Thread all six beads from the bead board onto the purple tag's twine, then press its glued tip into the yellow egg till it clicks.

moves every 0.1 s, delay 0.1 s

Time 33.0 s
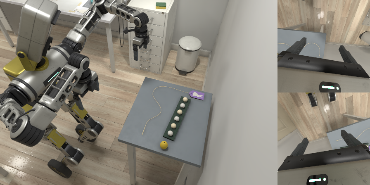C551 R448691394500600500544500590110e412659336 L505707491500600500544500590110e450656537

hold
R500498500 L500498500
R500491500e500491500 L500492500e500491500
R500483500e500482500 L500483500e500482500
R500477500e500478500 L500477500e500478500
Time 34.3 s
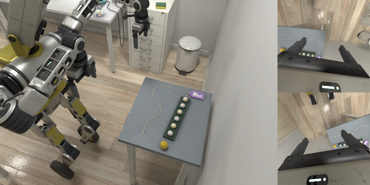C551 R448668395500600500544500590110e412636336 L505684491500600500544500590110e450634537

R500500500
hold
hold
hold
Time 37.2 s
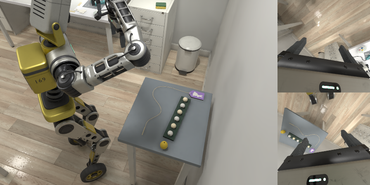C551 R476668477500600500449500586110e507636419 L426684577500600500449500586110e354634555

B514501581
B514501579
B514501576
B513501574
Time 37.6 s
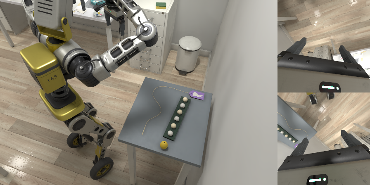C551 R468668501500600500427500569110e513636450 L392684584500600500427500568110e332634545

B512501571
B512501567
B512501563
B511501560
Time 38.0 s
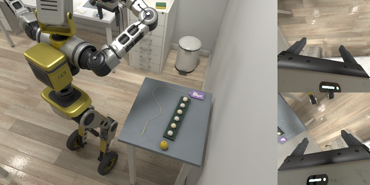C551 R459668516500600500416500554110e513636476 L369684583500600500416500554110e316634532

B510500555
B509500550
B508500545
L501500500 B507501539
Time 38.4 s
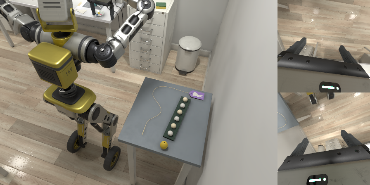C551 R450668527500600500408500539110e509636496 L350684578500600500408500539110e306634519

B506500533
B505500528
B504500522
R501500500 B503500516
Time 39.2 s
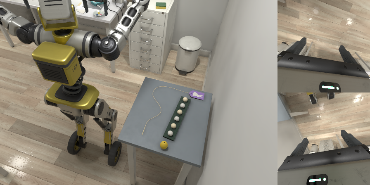C551 R441668534500600500404500528110e505636508 L337684574500600500404500528110e300634511

B504500481
B505500474
B506500467
R501500500 L501500501 B507500460
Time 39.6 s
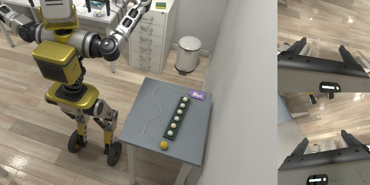C551 R448668533500600500406500535110e509636503 L347684581500600500406500535110e306634522

B508500453
B509499447
B511499442
B512499437
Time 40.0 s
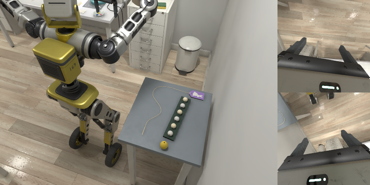C551 R462668530500600500413500550110e518636490 L369684594500600500413500550110e320633541

R500500500 B512499432
L501500500 B513499428
B513499424
B514499422
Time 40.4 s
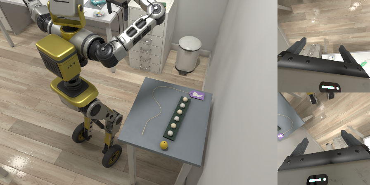C551 R477668524500600500424500565110e525636471 L399684603500600500424500565110e344633565

B514499420
B514499419
B514499418
R500500499 B515499418
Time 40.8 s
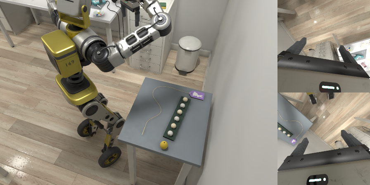C551 R497668509500600500445500584110e528636448 L443684608500600500445500584110e376633584

B515499419
B514499421
B513499424
B513499426
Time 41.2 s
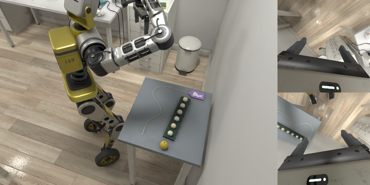C551 R510668492500600500467500595110e526636426 L482684601500600500467500594110e411633594

B513499430
B512500434
B510500439
B509499445
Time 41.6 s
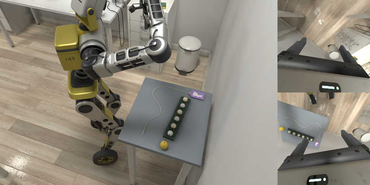C551 R518668476500600500487500599110e519636408 L513684588500600500487500599110e441633596

L499500500 B509499451
B508500457
R500500501 B507500463
L499500501 B505500471
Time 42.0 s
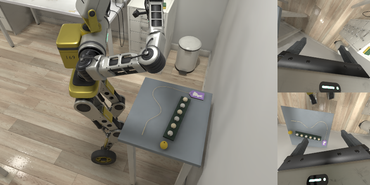C551 R521668466500600500500500600110e513636397 L530684577500600500500500600110e461633594

B504500478
L499500501 B503500485
R500500501 L499500501
B500500498
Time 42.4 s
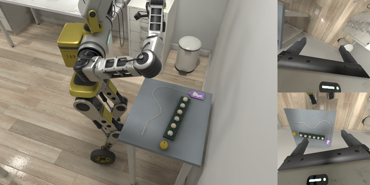C551 R522668461500600500506500600110e511636393 L537684572500600500506500600110e468634593

B500500499
B500500497
R501500500 B501500495
B501500493
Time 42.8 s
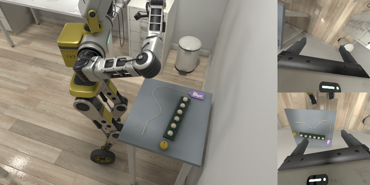C551 R522668460500600500507500600110e510636393 L538684571500600500507500600110e469634593

B502500492
B502500491
B502500490
B502500489
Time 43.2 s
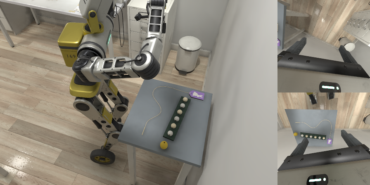C551 R522668458500600500509500600110e509636391 L541684569500600500509500600110e473634592

B502500488
B502500486
B502500485
B503500485
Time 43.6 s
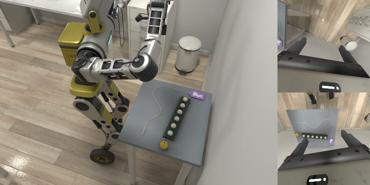C551 R522668454500600500514500599110e506636388 L546684564500600500514500599110e479634590

B503500484
B503500484
B503500483
B503500483
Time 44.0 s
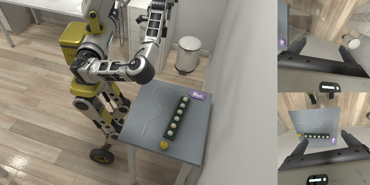C551 R523668450500600500519500598110e503636384 L552684558500600500518500598110e486634588

B503500483
B503500483
B503500482
B503500483
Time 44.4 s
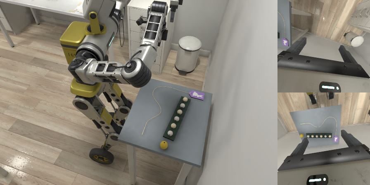C551 R523668445500600500524500597110e500636381 L558684552500600500524500597110e494634585

B503500484
B503500484
B503500484
B503500485
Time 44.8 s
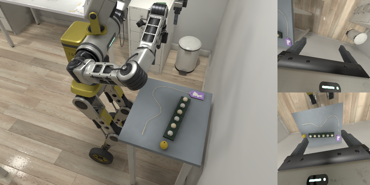C551 R522668441500600500529500596110e496636377 L563684545500600500529500596110e501634582

B502500486
B502500487
B502500488
B502500490
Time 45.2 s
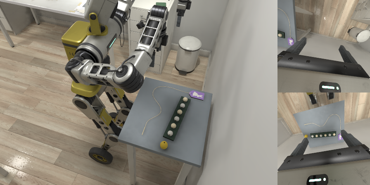C551 R522668438500600500532500595110e494636375 L566684541500600500532500595110e506634579

B502500491
B502500492
B501500493
B501500495
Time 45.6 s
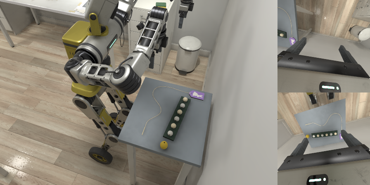C551 R522668435500600500535500594110e492636374 L569684537500600500535500594110e510634577

B501500496
hold
hold
hold
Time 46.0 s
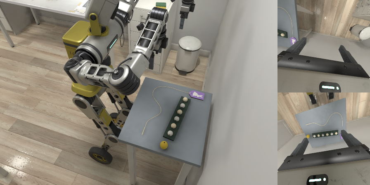C551 R522668434500600500536500593110e491636373 L570684536500600500535500593110e511634577

hold
hold
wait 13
R498501494500503500460e493495495
R496502486500506500460e485490489
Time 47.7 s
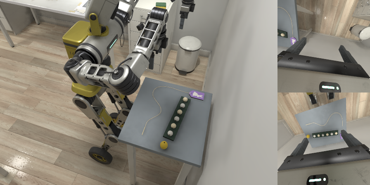C551 R521668433500600500539500592092e490635372 L570684536500600500535500594110e511634577

R494506476500510500460e477489482
R493511468500515500465e473496475
R493516458500519500500e471507470
R495520451500522500500e469515468
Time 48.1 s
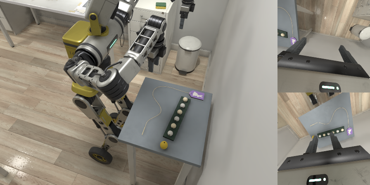C551 R519674417500600500560500580042e479634362 L570684536500600500535500594110e511634577

R494524446500524500500e466519468
R493527444500525500500e464521471
R494529446500525500500e464522475
R496530448500525501500e469522481
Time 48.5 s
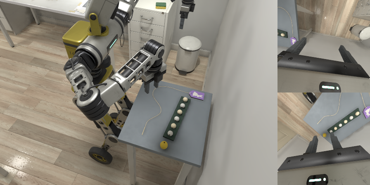C551 R516685396500600501583499556042e463643348 L570684536500600500535500594110e511634577

R498530448499525501500e471520485
R499530447499525500500e472518488
R500531448500526500500
R501533449500526500500
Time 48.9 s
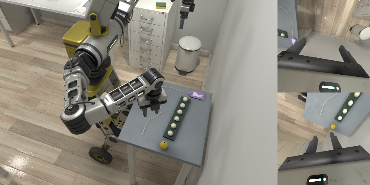C551 R516700370500600501599500515042e451652343 L570684536500600500535500594110e511634577

R499533449499524500500
R497530450499523500500
R498527455499521499500
R501524462499519499500
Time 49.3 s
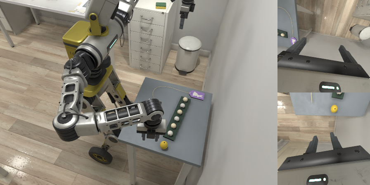C551 R515713349500600500598500481042e444659341 L570684536500600500535500593110e511634577

R503518471500515500500
R503513479500511500500
R502508487499506500500
R502504494499503500500
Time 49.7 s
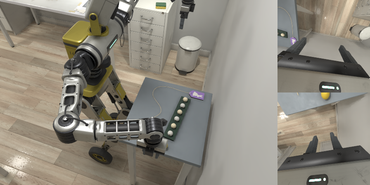C551 R516718340500600500594500467042e444661341 L570684536500600500535500594110e511634577

R501501498
hold
hold
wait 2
L501502500
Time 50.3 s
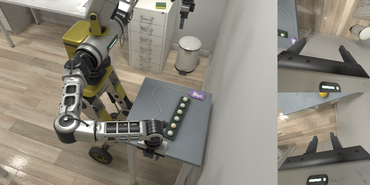C551 R517718340500600500594500466042e445661341 L570684536500600500535500594110e511634577

L502506501500499499500
L504510502500498499500
L505514503500498499500
L506519503500498498500e500504502
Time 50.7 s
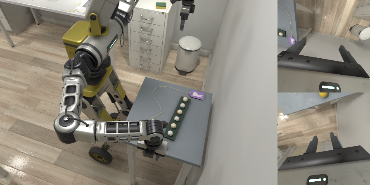C551 R517718340500600500594500466042e445661341 L571689537501600500533500594110e511635577

L507523503500497497500e500504502
L507526504500496496500e500506503
L507530505499496497500e500508504
L507533505499497496500e501510504
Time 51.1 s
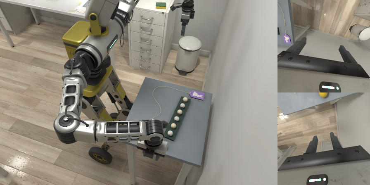C551 R517718340500600500594500466042e445661341 L575702539507600500528499596110e511638578

L507535504499500494500e500511505
L510532501498506491500e498512506
L516521496498515486500e495516509
L521506488499525480500e492519511
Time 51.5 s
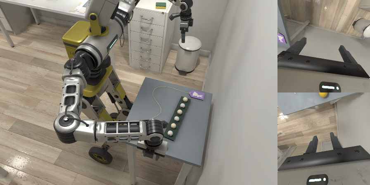C551 R517718340500600500594500466042e445661341 L580714538523597495542495591110e511643581

L523493481500531477500
L524484475502534474500
L525477467502534470500
L524470459497528469500e496521506
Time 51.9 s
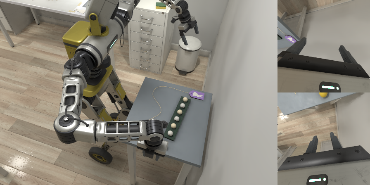C551 R517718340500600500594500466042e445661341 L591706525554581476573468560110e507652585

L520467457487517474500e498519504
L515466459477507481500e498514503
L511465463471503487500e500511501
L507463466468502490500e499509501
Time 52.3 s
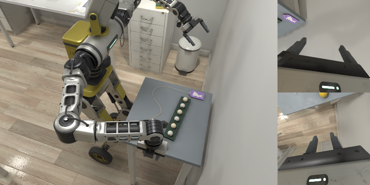C551 R517718340500600500594500466042e445660341 L597692510568554450571466561110e507659586

L503459468466502491500e500511501
L499456471466504492500
L494451475465507492500
L489451480465509493500
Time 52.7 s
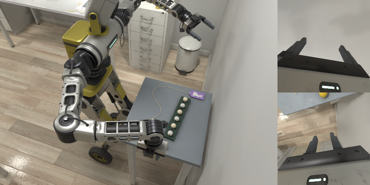C551 R517718340500600500594500466042e445660341 L596670496567507426574495567110e507664587

L486450485466510491500
L488460491472510484500
L494481493483507477500
L496499485492504474500e517547483
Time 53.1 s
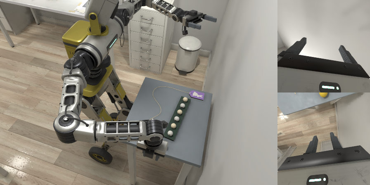C551 R517718340500600500594500466042e445660341 L592657491553464423581495558110e510676584

L492507472497504474500e521543477
L486508460499506473500e524542470
L478510450501508473500e525538464
L470511440502510472500
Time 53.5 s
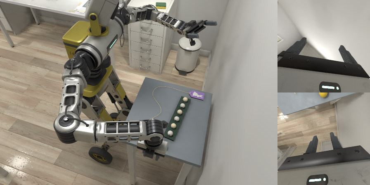C551 R517718340500600500594500466042e445661341 L584661472525447419578462550110e520694572

L460511434502512471500
L451512430503514470500
L444513428504516469500e526513449
L437515430505518468500e525507446
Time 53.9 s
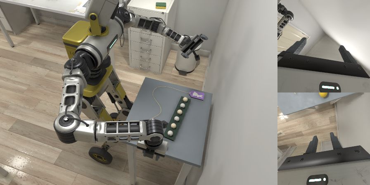C551 R517718340500600500594500466042e445661341 L565665444487447416564431534110e532703550

L431520434505519467500e522500446
L428524440505519466500e520493446
L427529447505520465500e517488447
L430534455506520465500e514484448
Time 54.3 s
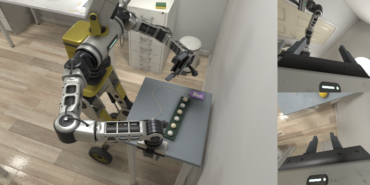C551 R517718340500600500594500466042e445661341 L530677415436477427521403512110e541701526

L435539463506520464500e510481449
L442543471506520464500e506479451
L450545478506520464500e502478454
L460546484506519464500e500474457
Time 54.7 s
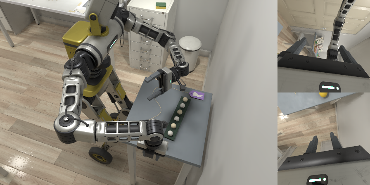C551 R517718340500600500594500466042e445661341 L505696403417525451469405505110e544693504

L471545489506518465500e497474460
L481543493506517466500e494475463
L489540495506516467500e491477465
L497535497506515468500e490476469
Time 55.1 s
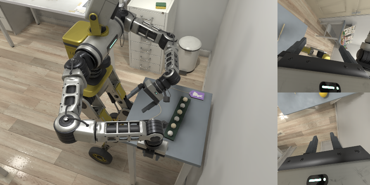C551 R517718340500600500594500466042e445661341 L498713400428564473432428510110e541682487

L504530497505513469500e489478472
L509525497505512471500e488479476
L512520498505511474500e487482477
L515515498504509476500e488485481
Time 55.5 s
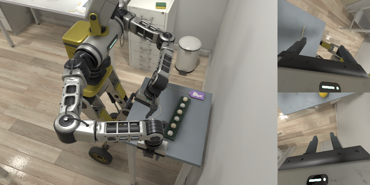C551 R517718340500600500594500466042e445661341 L501725399459591490410462521110e536673475

L515510498503508478500e489486484
L514506497503507481500e489488486
L513504497503506484500
L511503498502505487500
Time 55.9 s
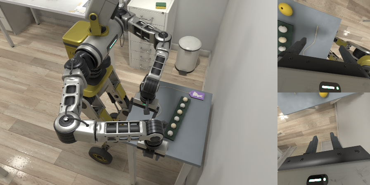C551 R517718340500600500594500466042e445661341 L508728398487599498405489530110e531668469

L509501498501504489500
L507500499501503492500
L504500499501501496500
L501500499500500498500
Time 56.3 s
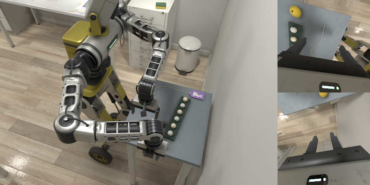C551 R517718340500600500594500466042e445661341 L511728397500600500406500534110e529665466

hold
L500500500500500500500
hold
L500501500500500500460
L500519500500500500460
